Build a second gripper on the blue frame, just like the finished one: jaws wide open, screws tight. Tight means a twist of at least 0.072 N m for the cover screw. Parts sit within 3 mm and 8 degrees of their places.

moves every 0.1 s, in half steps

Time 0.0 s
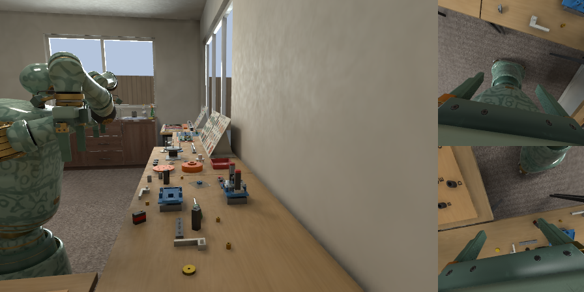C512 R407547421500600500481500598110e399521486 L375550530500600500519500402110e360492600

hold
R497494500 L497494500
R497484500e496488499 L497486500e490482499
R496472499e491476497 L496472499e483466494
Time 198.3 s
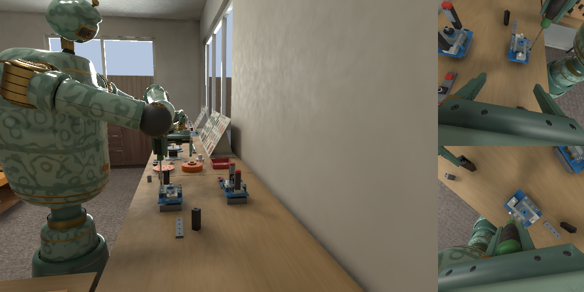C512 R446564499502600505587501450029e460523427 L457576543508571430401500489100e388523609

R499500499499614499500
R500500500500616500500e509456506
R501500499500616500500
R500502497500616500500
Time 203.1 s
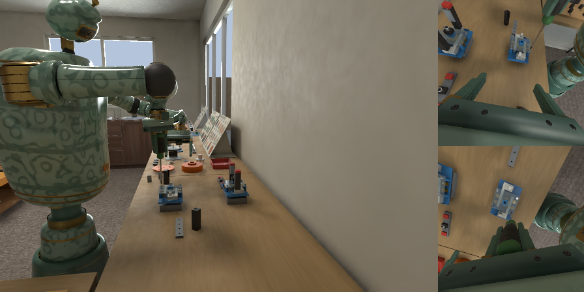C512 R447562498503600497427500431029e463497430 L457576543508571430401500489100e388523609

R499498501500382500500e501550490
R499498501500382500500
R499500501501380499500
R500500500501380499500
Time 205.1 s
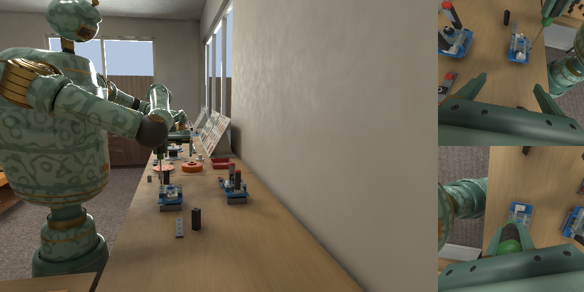C512 R446563498496600504584501554029e457531428 L457576543508571430401500489100e388523609

R497514500500510500500
R499508499500548500500e501500496
R499500499500590500500e510482490
R499500499500612500500
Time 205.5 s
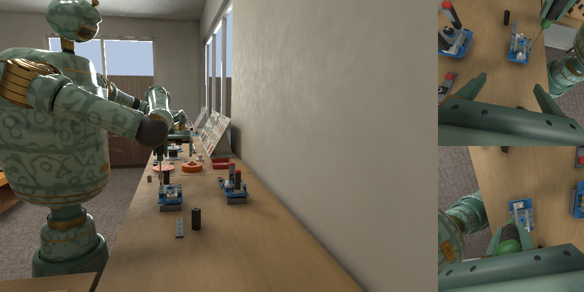C512 R446565498499600505599501512029e457531427 L457576543508571430401500489100e388523609

R499500499500616500500
R499500499500614500500e514460497
R499500501500614500500
R497500500500616500500
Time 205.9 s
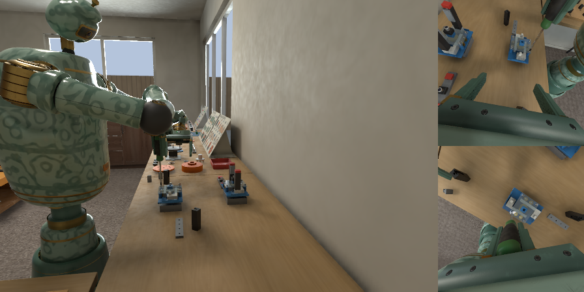C512 R446565499503600504574501433029e460522426 L457576543508571430401500489100e388523609

R497500500500616500500e510456507
R499500499500616500500
R500500500500614500500
R500500500500614500500
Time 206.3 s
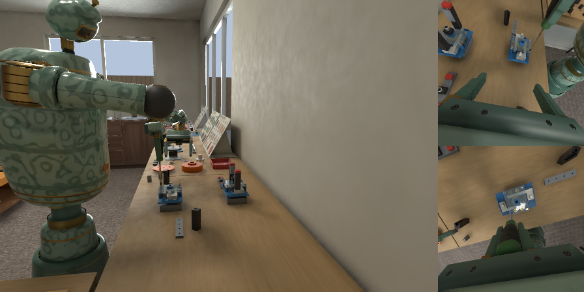C512 R446565499505600501509501400029e462511428 L457576543508571430401500489100e388523609

R500500500500616500500e502458516
R500500500500616500500
R500500500500616500500
R500500500500614500500
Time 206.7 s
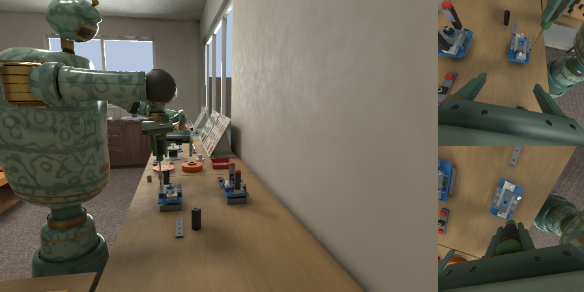C512 R446565499504600496423501436029e462501431 L457576543508571430401500489100e388523609

R499502499500614500500
R501502499500616500500e497466506
R501500499500616500500
R501500499500614500500
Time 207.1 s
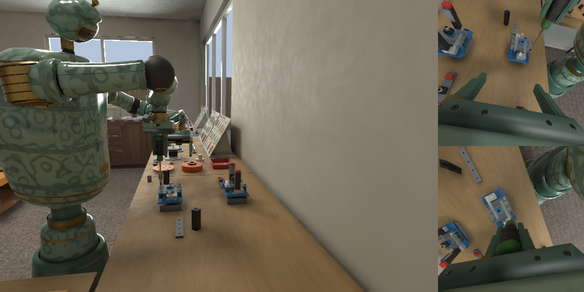C512 R446565499500600495400500505029e462493433 L457576543508571430401500489100e388523609

R500500500500614500500
R500500500500616500500
R500500500499616499500
R499502499500614500500
